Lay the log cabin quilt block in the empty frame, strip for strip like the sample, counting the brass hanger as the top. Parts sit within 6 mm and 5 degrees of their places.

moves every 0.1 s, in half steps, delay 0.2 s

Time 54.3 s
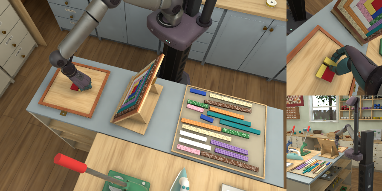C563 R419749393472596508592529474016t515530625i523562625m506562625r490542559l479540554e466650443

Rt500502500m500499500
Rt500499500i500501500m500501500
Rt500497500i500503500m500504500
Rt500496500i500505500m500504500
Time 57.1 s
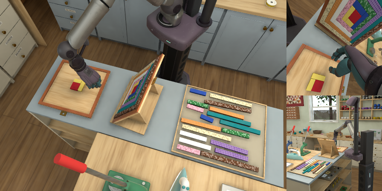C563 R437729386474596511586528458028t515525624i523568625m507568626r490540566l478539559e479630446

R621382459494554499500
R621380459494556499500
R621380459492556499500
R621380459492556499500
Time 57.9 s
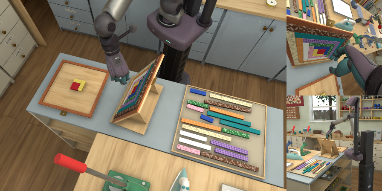C563 R477690372483597517546523414028t515525624i523568625m507568626r490540566l478539559e513606457

R639416457492552497500
R647446457490548497500
R651488460490546497500
R648534466490544497500
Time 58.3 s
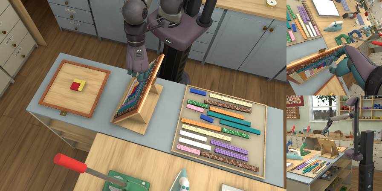C563 R499673365489598517518519403028t515525624i523568625m507568626r490540566l478539559e526602464

R640574471488540497500
R629602478488538497500
R621618483488534497500
R614628486488532497500
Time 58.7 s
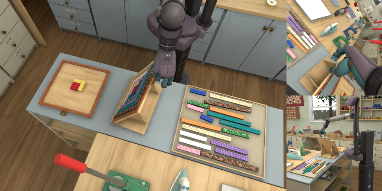C563 R523676358494599514493514401028t515525624i523568625m507568626r490540566l478539559e531601464

R610632486486528497500
R608636487486524497500
R606636489488522497500
R604638489490520497500
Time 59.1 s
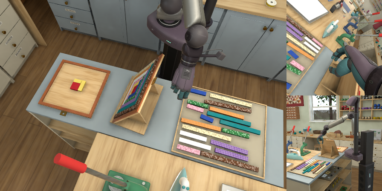C563 R542696354497600509475508403028t515525624i523568625m507568626r490540566l478539559e535603456

R602636489490518497500
R598632488490516497500
R592620490492514499500
R579606492494512499500
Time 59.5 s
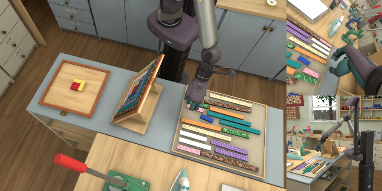C563 R560719351499600504464503407028t515525624i523568625m507568626r490540566l478539559e547609441

R565586495
R549564497498506500500
R530542497498504500500
R516522500
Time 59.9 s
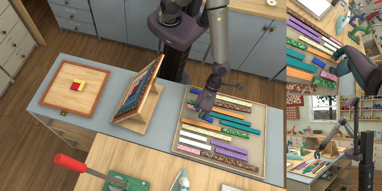C563 R574738349500600501458501409028t515525624i523568625m507568626r490540566l478539559e564620432

hold
hold
hold
hold
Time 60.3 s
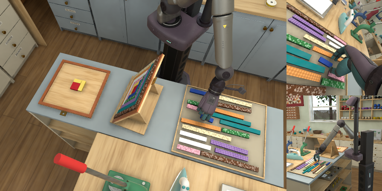C563 R578743349500600500456500410028t515525624i523568625m507568626r490540566l478539559e569624429

hold
hold
R498498502
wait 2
R498516502
R498530502
R498538502
R498532502
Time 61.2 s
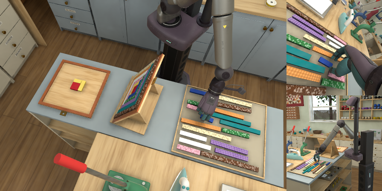C563 R577744349500600500456500410028t515525624i523568625m507568626r490540566l478539559e569624429

R498522502
R500516502
R500508502
hold
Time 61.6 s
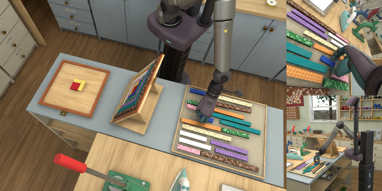C563 R577750349500600500456500410028t515525624i523568625m507568626r490540566l478539559e572627427

hold
hold
Rt500505500i500496500m500494500
hold
Ri500495500m500494500
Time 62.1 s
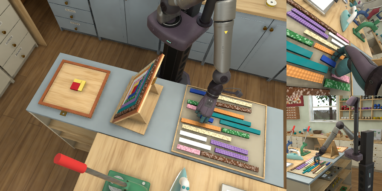C563 R577751349500600500456500410028t515525624i523568625m507568626r490540566l478539559e573628427

Rt500504500i500495500m500494499
Rt500499500i500495500m500499499
Rt500501500i500499500m500498499
Rt501506498i500499499m499497499r500500499
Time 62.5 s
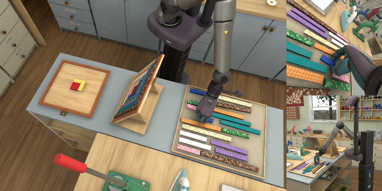C563 R577751349500600500456500410019t515529625i524563626m507562626r490540566l478539559e573628427

Rt501512497i499498499m499495499r500500497l501500497
Rt501513497i499496499m500494498
Rt501511497r500500497
Rt501511497i500494498m500493497r500500497l500500498
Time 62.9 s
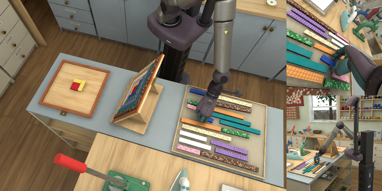C563 R577751349500600500456500410017t515530624i523563625m506562626r491540564l479539558e573628427

Rl500500498
Rr499500497l500501498
hold
Rr500501497l500501498
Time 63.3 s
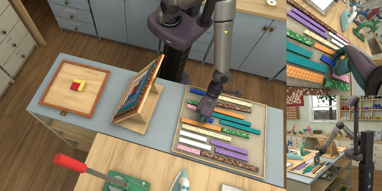C563 R577751349500600500456500410017t515530624i524562625m507561625r491540561l479539555e573628427

hold
R500498502
R500492502r500501498l500501498
R500482502
R500464502
R500448502m499494498r499501499
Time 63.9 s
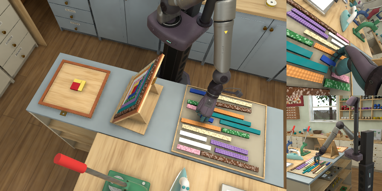C563 R577750349500600500456500410016t515530624i524562625m507561625r490541557l478541552e573628427

R500438504
R498438504
R500456502
R500476502
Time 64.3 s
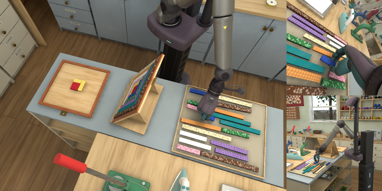C563 R577743349500600500456500410016t515530624i524562625m506561625r490542556l478542551e569624429

hold
hold
hold
R487478509
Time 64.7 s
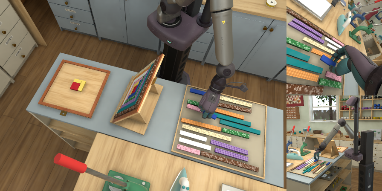C563 R577738349500600500456500410016t515530624i524562625m506561625r490542556l478542551e566621431

R474456515
R455424523502498500500
R438400532502498498500
R426378536504498498500
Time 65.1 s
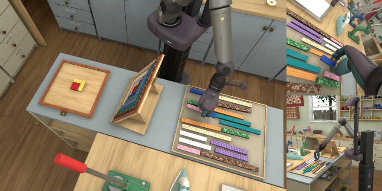C563 R575734350500600500456500410016t515530624i524562625m506561625r490542556l478542551e565619433

R415364541504496498500
R409358545504496498500
R403356546506496497500t500512497i499495499m500495498r500501500
R400358548506496497500
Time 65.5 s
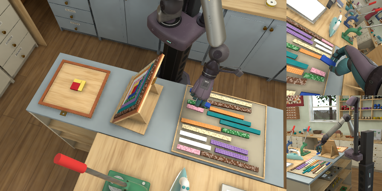C563 R563715355501600502458502409016t515530624i524562625m506561625r490542556l478542551e551608445

R396362547506496497500
R390368549506494497500
R382374548506494497500
R372386547508494497500
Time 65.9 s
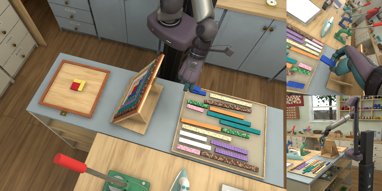C563 R546692363503600505460505409016t515530624i524562625m506561625r490543556l478542551e539601464

R360400545508494497500
R348428544508492497500
R339458541508492497500
R333496537508492499500
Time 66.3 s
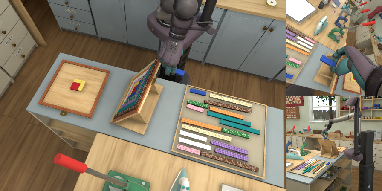C563 R525673370505599509463510408016t515530624i524562625m506561625r490543556l478542551e536600478

R332528530508494499500
R336558525508494499500
R341580521506494499500
R347594518506494499500
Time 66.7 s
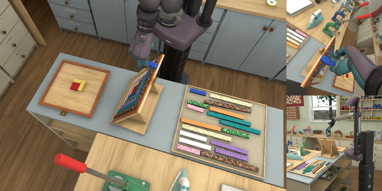C563 R498673376506599514467515407016t515530624i524562625m506561625r490543556l478542551e535600477

R351600516506494499500
R358606515508494499500e431530396
R360610513506494499500e418540399
R362612513506494499500
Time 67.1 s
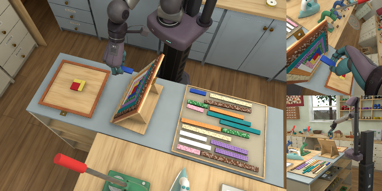C563 R474688378507598518470520407016t515530624i524562625m506561625r490543556l478542551e529602462

R362614513506496499500
R364614514506496499500
R364614512504496498500
R364612512504496498500
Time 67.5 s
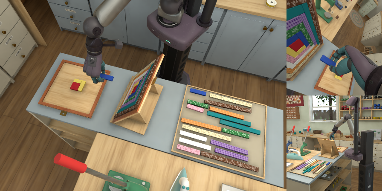C563 R450707380508597523473524407016t515530624i524562625m506561625r490543556l478542551e514609446

R364612514504496498500
R366608514504496498500
R370604512
R384592512502498500500
